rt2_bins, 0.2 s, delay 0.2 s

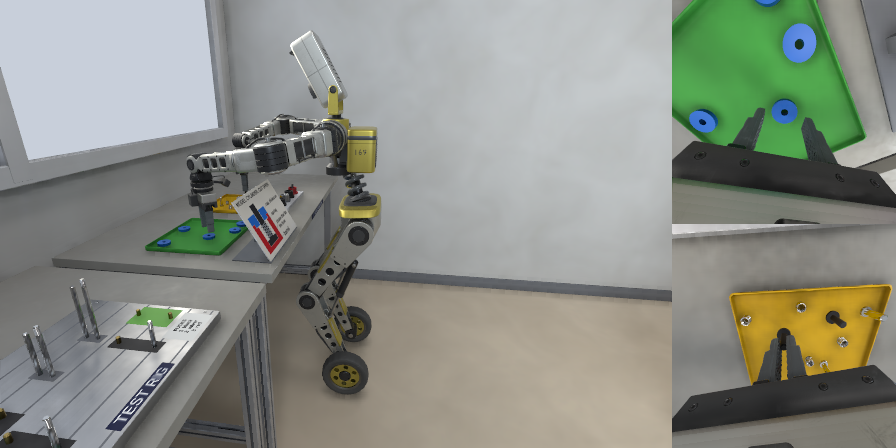R 453 -32 70, 0 0 -100, -17 99 0, 9. L 415 400 49, 0 0 -100, -70 71 0, 52. Base. Camera -151 1414 449, 12 -93 -34, -99 -13 0

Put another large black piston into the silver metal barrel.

0 113 128 139 128 128 128 241 128 128 128 128 128 128 134 128 128 128
